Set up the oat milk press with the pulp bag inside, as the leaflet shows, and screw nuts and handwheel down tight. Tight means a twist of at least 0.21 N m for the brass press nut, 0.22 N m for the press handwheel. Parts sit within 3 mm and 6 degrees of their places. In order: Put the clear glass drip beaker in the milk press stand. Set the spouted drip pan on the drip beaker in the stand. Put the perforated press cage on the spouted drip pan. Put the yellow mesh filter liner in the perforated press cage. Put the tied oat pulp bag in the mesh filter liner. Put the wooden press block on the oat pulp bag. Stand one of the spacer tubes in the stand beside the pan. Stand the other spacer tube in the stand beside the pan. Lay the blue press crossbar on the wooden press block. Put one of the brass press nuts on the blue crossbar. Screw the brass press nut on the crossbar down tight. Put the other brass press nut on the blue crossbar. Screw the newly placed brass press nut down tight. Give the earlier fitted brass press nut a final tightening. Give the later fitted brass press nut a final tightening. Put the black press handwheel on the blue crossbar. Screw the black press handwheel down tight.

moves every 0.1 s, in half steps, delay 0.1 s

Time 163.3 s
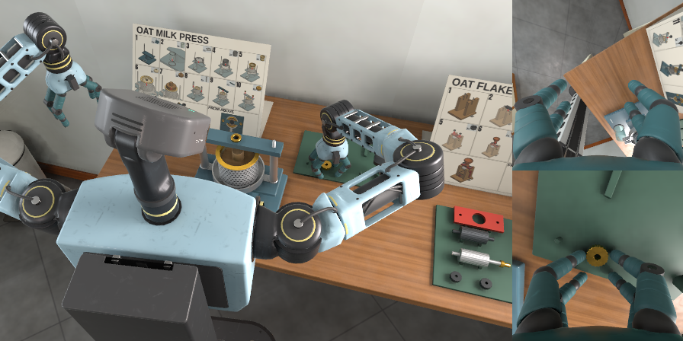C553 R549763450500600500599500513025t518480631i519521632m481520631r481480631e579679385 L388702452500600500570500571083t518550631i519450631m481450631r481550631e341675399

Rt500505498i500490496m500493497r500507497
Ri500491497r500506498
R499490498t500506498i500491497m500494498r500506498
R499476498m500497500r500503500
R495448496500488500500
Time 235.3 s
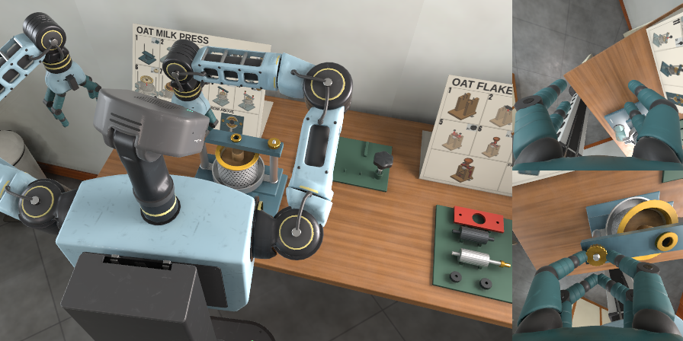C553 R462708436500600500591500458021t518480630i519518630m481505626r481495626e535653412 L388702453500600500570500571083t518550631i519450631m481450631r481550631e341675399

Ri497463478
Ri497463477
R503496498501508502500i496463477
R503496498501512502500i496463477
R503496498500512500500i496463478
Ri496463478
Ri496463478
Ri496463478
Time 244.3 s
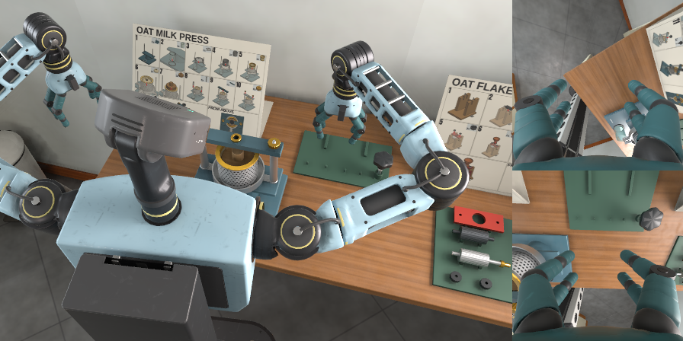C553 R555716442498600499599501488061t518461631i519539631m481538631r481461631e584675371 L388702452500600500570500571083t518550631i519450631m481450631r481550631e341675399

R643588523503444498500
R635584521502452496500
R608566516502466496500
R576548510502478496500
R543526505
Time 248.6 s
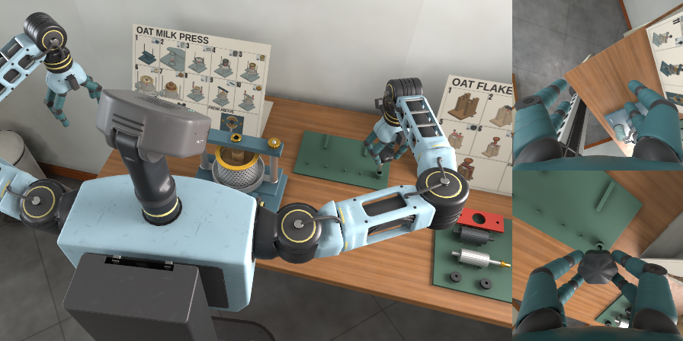C553 R582737446500600500593500536037t519474630i519526631m481527631r481474630e585680369 L389702452500600500570500571083t518550631i519450631m481450631r481550631e341675399

R374406493500424500500
R362404493500412500500
R358404493498400501500e480458545
R357406491498394501500
R357406491498390501500
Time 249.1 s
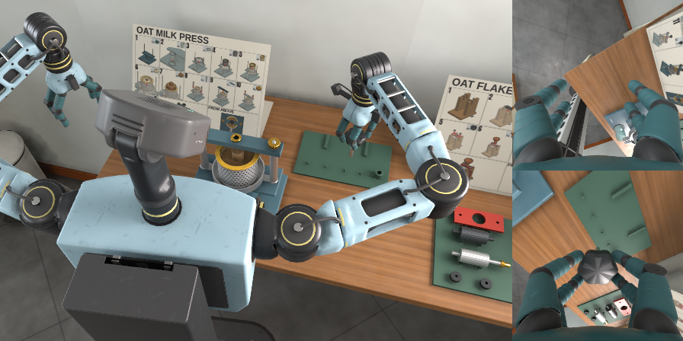C553 R556718445500600501558499581037t519474630i519526631m481527631r481474630e583673375 L388702452500600500570500571083t518550631i519450631m481450631r481550631e341675399

R356406490498390501500
R356406490498390501500
R356406490498392501500
R357408491498396501500e433442574
R354412488498400501500
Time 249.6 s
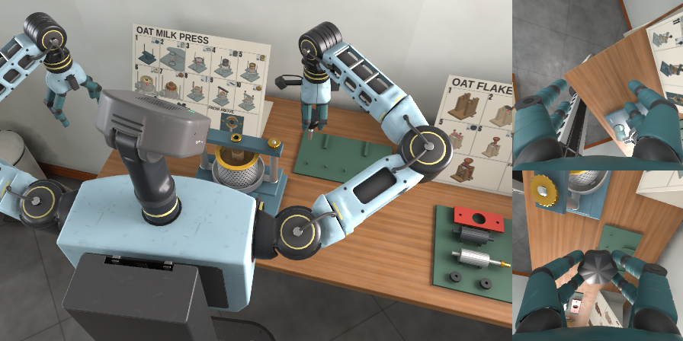C553 R527699444501600500485500599037t519474630i519526631m481527631r481474630e573663389 L388702453500600500570500571083t518550631i519450631m481450631r481550631e341675399

R350420481498402501500
R349440471501412502500
R353466458501424502500e421466555
R372488456499442503500e433476543
R405502459499460503500e450484530
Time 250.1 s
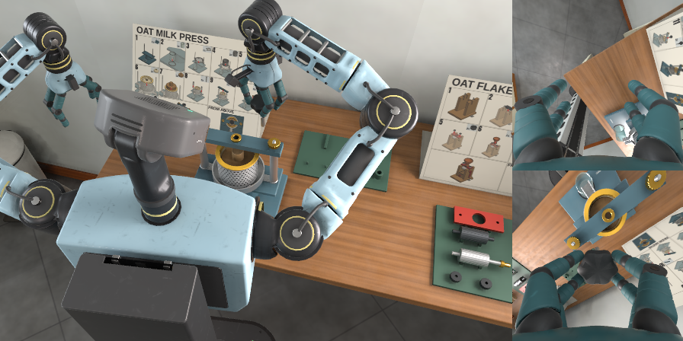C553 R497686439501600501430500571037t519474630i519526631m481527631r481474630e557654401 L388702453500600500570500571083t518550631i519450631m481450631r481550631e341675399

R441506473499478503500
R471506483499490503500
R490502492
hold
hold
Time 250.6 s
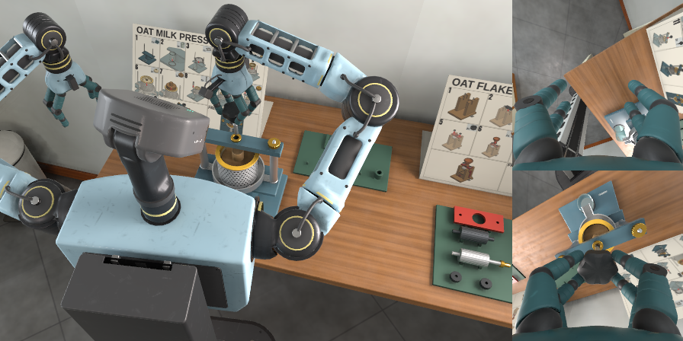C553 R486687435500600500421500561037t519474630i519526631m481527631r481474630e553653404 L388702453500600500570500571083t518550631i519450631m481450631r481550631e341675399

hold
hold
hold
R505500497
hold
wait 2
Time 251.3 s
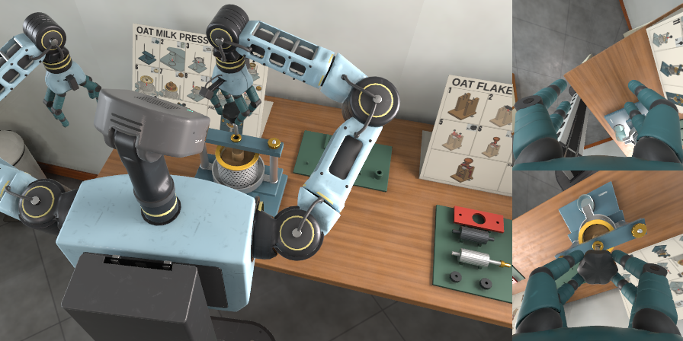C553 R487687435500600500421500561037t519474630i519526631m481527631r481474630e553654403 L388702453500600500570500571083t518550631i519450631m481450631r481550631e341675399

hold
R501500497
R501504497
R500508496
R500512496501500502500
R500512496i501480494m501479493r501520494
R501512497i501480494m501479493r501520494
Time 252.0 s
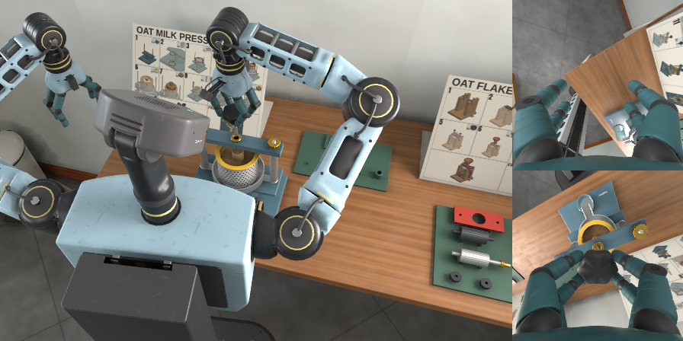C553 R486689435500600500421500561037t519474630i519526631m481527631r481474630e554654404 L388702453500600500570500571083t518550631i519450631m481450631r481550631e341675399

R501512497i501480494m501479493r501520494
R501512497i501480494m501479493r501520494
R501512497i501480494m501479493r501520494
R503512498i501480494m501479493r501520494
R503514498i501480494m501479493r501520494
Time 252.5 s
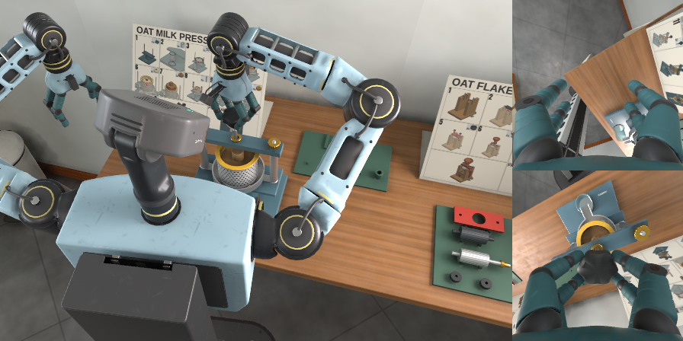C553 R486692435499600500421499561037t519474630i519526631m481527631r481474630e554656404 L388702453500600500570500571083t518550631i519450631m481450631r481550631e341675399

R503514498i501480494m501479493r501520494
R501514497i501480494m501479493r501520494
R501512497i501480494m501479493r501520494
R502512496i501480494m501479493r501520494
R502512496i501480494m501479493r501519494
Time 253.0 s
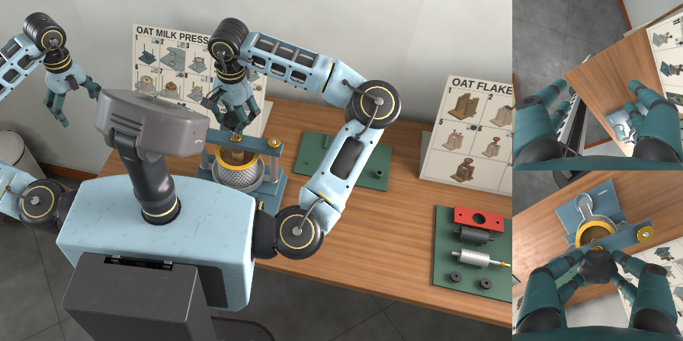C553 R486695435499600500421499561037t519474630i519526631m481527631r481474630e555657404 L388702453500600500570500571083t518550631i519450631m481450631r481550631e341675399

R502512496i501480494m501479493r501519494
R501512497i502480494m502479493r502520494
R502512499i502480494m502479493r502520494
R502514499i502480494m502479493r502520494
R501512497i502480494m502479493r502519494
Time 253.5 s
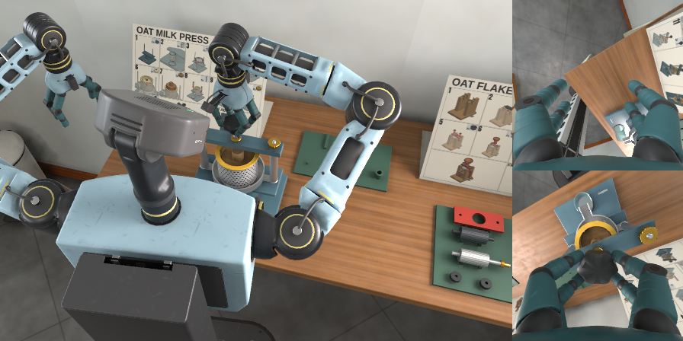C553 R486698435499600500421499561037t519474630i519526631m481527631r481474630e555658405 L388702453500600500570500571083t518550631i519450631m481450631r481550631e341675399

R502510496i502480494m502479493r502519494
Ri502480494m502479493r502519494
Ri502480494m502479493r502520494
Ri502480494m502479493r502520494
Ri502480494m502479493r502520494
Ri502480494m502479493r502519494
Ri502480494m502479493r502519494
R501498497500508500500i502478492m502477492r502521493
